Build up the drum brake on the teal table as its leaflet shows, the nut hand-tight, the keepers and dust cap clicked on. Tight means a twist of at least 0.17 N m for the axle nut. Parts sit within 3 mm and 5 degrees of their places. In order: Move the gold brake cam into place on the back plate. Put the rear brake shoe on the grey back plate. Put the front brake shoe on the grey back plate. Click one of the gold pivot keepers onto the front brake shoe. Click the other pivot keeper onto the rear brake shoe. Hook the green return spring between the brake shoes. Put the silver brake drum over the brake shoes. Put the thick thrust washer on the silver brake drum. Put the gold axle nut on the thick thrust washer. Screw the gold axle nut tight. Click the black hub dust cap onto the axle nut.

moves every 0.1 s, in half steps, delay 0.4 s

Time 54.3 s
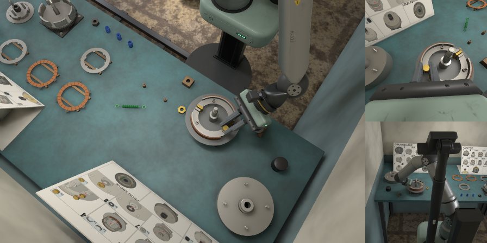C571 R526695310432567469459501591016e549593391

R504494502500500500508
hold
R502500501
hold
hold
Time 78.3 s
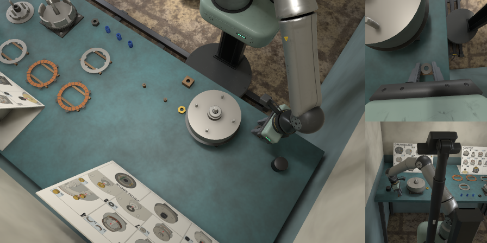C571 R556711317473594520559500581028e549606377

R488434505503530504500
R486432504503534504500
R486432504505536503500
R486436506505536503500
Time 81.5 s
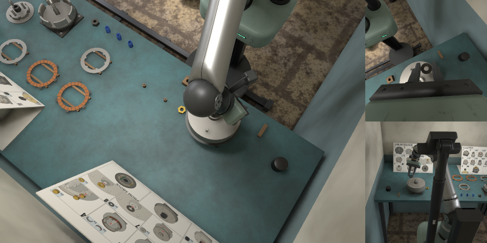C571 R535670321550581530552500415028e528597388

R484504500500536496500
R484504500500536496500
R484504500500536496500
R484506500500536496500
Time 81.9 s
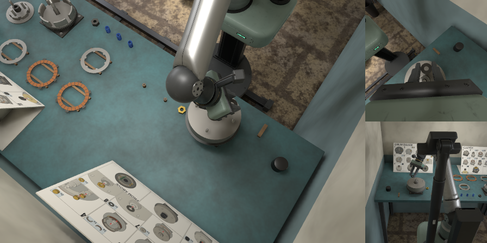C571 R531671321559579516527500404028e525593392

R484508500500536496500
R481510501498536495500
R481512501498536495500
R483514502498536495500
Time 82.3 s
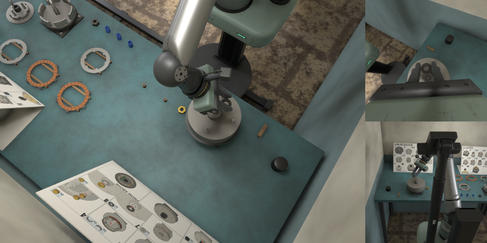C571 R527672321565576497495500400028e524590398

R484514500497536496500e510486519
R484514500499534497500
R488512501499526497500
R490508502498518499500
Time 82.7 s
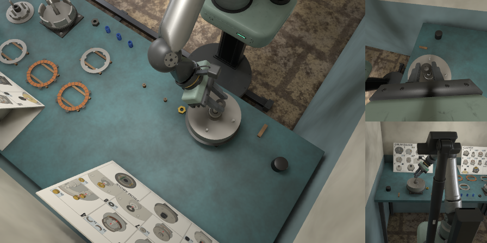C571 R523674322565573478467500405028e524586403

R495502502498510499500
R497500501500504500500
R498502499500502500500
hold
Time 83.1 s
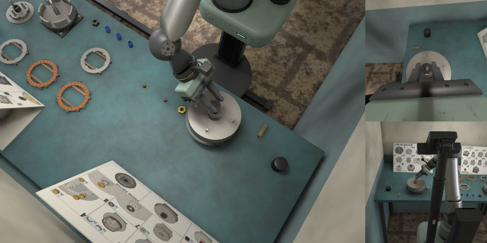C571 R520677322560571463447501415028e525584407

hold
hold
hold
hold
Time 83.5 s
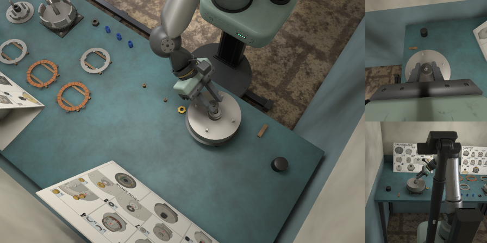C571 R519677322557571458441500419028e526583408

hold
R507502495
R513506489
R510514490
R505520496
R502522501
R500522500
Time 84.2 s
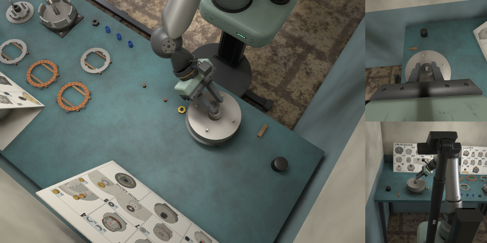C571 R520678321557570458441500419028e526583408

R500518500
R500510500
R500504500
hold
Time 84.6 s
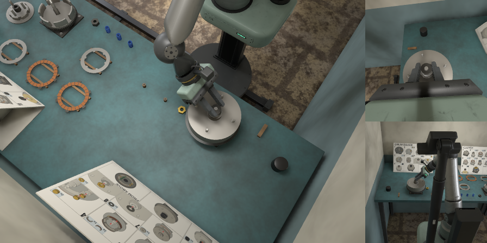C571 R521682320557570458441500419028e525585405

hold
R500500500502500501511
hold
R500502500500500500500
hold
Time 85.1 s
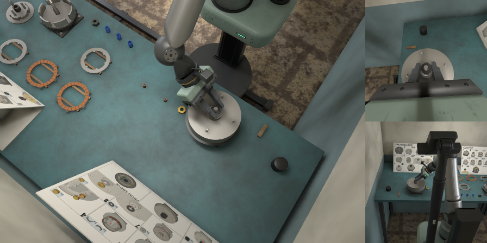C571 R521684320557570458441500419028e525586404

R500500500
hold
hold
R500482500
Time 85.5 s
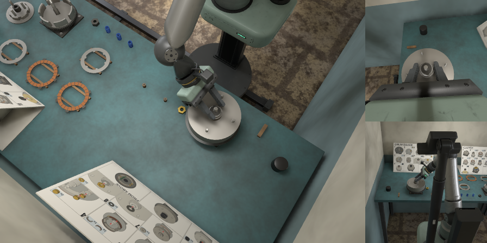C571 R521684320557571459441500419039e525586404

R499462497
R491448486502498501500
R478446468504496505500
R460468447506492510500
R445494437509488514500
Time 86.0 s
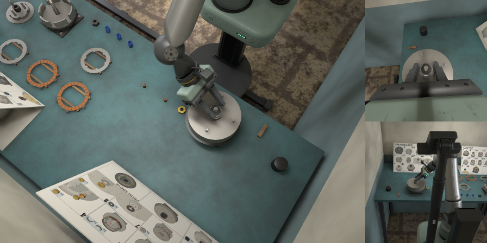C571 R521682320557571459441500419039e525585405

R440506450513484518500
R445504475513480523500
R453502495511480526500
R456504506511480526500
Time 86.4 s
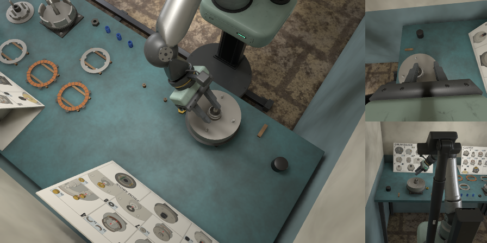C571 R515673312555575464445500416039e525586403

R462506516511478526500
R463512523511478526500
R467524532508478527500
R473538542507480526500
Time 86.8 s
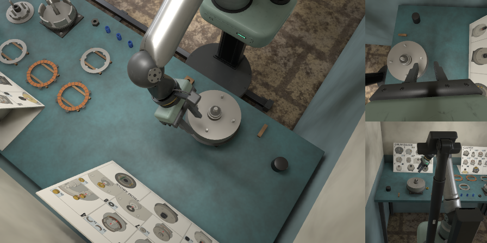C571 R503674307545587480458500409039e522594392

R483556552506484523500
R495572561504486518500
R506576562502490513500
R507574558502494510500
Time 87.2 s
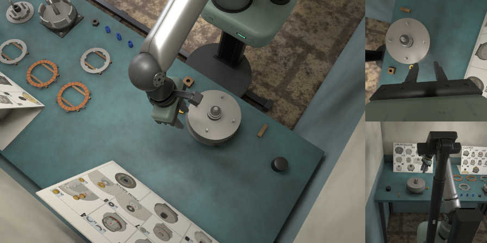C571 R496677312531595491472500404039e524595390

R509556543501496507500
R506536528502496505500
R502522517
R502512508
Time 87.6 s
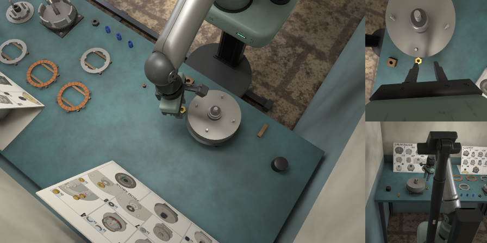C571 R494692325518598497482500402039e527592394

hold
R500500500
hold
hold
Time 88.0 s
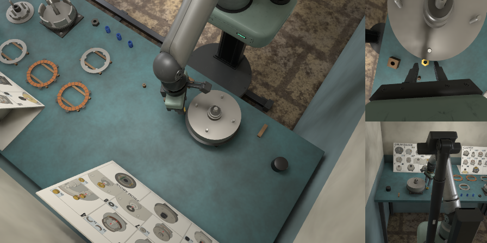C571 R495701332514599498485500401039e528591395

hold
R497502501500506500500
R497504501500512500500
R496506503500518500500
R495512504499524502500
R501528503500518500500
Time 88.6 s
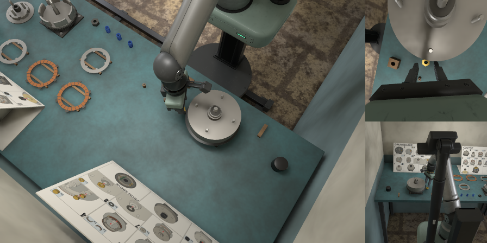C571 R495702332514599498485500401039e528591395

R505542498500510500500
R504542497e502516479
R503530499
R500520500
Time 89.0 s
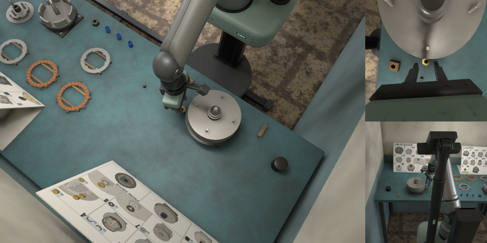C571 R494703333513599496472500404039e529591394

R500510500
R502504501
hold
hold
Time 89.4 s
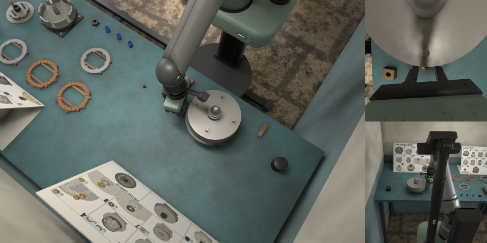C571 R495711333513599496468500405039e529594390

R500500500500500500461
hold
hold
hold
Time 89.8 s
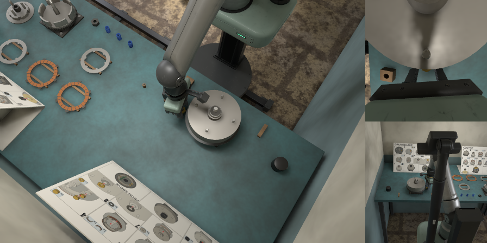C571 R495713333513599495468500405039e528595390

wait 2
R497480501
R493456501
R491432504
R491418504500496500500
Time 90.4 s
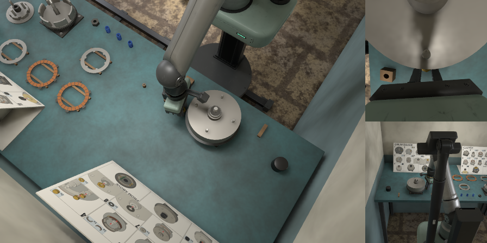C571 R495713333513599495468500405023e528595390

R496410503500482500500
R503408504500464500500
R512412504500446500500
R519418503503434499500
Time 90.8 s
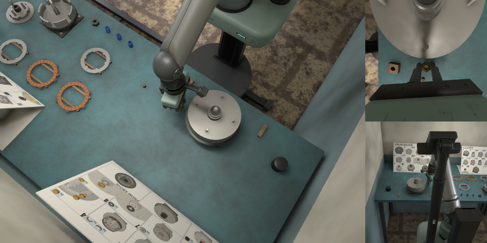C571 R494702333513599495468500405023e530591394

R521434500503428499500
R520450501500426500500
R518466500500428500500
R518478500500428500500
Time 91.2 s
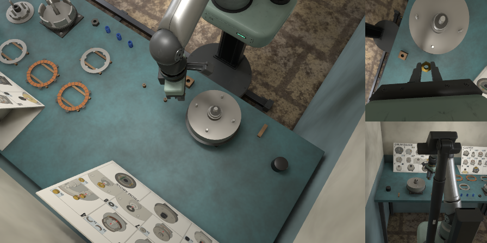C571 R495684334513599498493499400023e531585403

R516490500500428500500
R516494500500428500500
R516496500502428501500
R514498499502428501500
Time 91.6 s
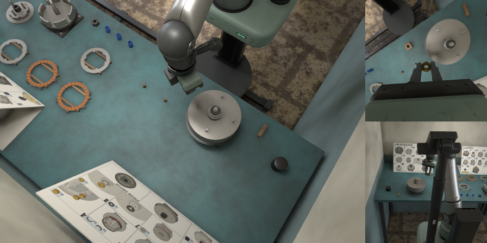C571 R499672334512599506548500412023e531583406

R515500497500430500500
R515502497500430500500
R515500497500428500500
R514500494500428500500
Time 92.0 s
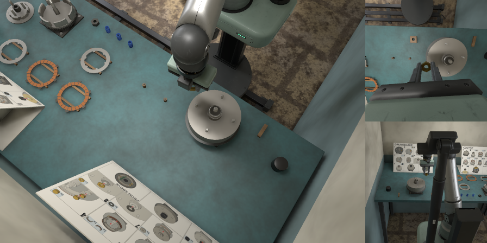C571 R503670334505599513591501458023e531583407

R514500494500428500500
R514500494500428500500
R515500492500428500500
R516500491500428500500
